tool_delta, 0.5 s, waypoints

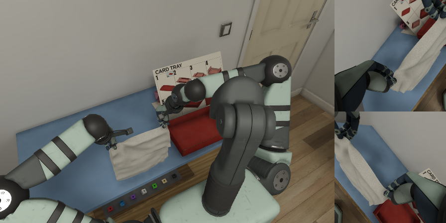R -13 647 567, 2 98 -21, -57 18 80, 0, tips 13 37 102, 14 48 105, 3 45 104, -11 41 103. L -190 661 474, 17 98 -14, 34 -19 -92, 0, tips 15 -40 101, 18 -52 105, 3 -52 104, -11 -47 102. Base. Camera 911, 0 71 71, 100 0 0

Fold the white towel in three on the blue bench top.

R505465508505500501500t503521489i503483493m501496498r500500500 L503535507496500499500t501483491i499515494m501507497r500500500 B500500500
